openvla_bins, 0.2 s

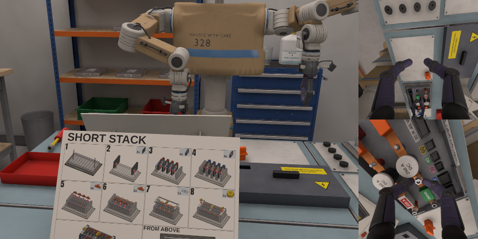R -2 59 1324, -1 95 32, 62 -25 75, 16, tips 0 -17 146, 0 16 146. L 458 -70 1194, -1 95 32, -13 32 -94, 24, tips 0 20 146, 0 -20 146. Base. Camera 537, 1 -95 -32

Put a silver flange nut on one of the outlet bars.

128 128 128 128 128 128 39 128 127 128 128 128 128 128 128 128 128 128 128 49 128 128 128 128 128 128 128 128 128
